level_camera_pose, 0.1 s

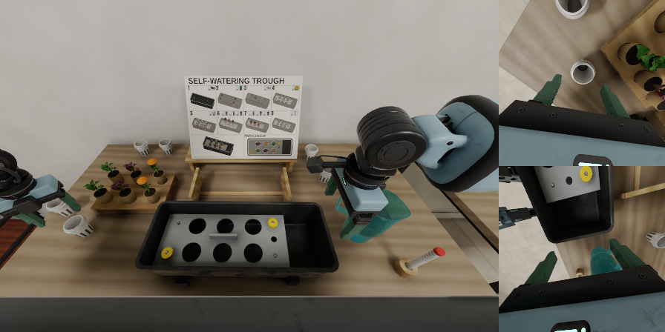R 203 370 216, 0 100 0, 0 0 100, 99. L -546 468 262, 0 100 0, 82 0 57, 74. Base. Head 0 46. Camera 1411, 0 72 70, 100 0 0
R551592304500600500500500600099 L363617315500600500582500557074 B500500500 E500500

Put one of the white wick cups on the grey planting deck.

L363618316500600500582500557073
